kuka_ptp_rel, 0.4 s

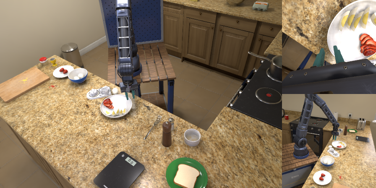R joints -11 12 -14 130 5 39 -17, 637 -99 982, 0 0 -100, 18 -98 0, 30. Camera 1718 -60 1965, -75 2 -67, 10 99 -8

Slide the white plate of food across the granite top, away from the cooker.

PTP_REL {A1 0.50, A2 1.84, A3 0.46, A4 0.64, A5 0.86, A6 -2.43, A7 -0.78}
